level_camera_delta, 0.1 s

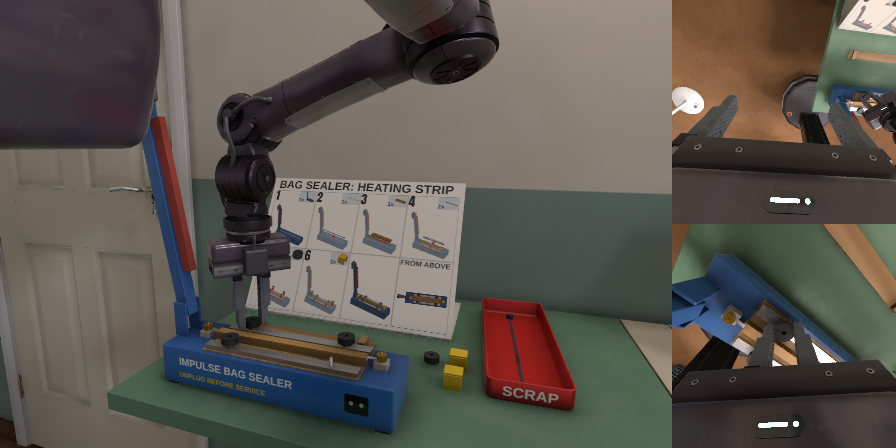R -126 254 601, 0 100 1, 91 0 42, 23. L -388 -60 804, 0 100 0, 94 0 -34, 110. Base. Camera 341, 0 18 98, 100 0 0

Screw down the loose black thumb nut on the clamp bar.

R500500500500545500497 L500500500500500500500 B500500500
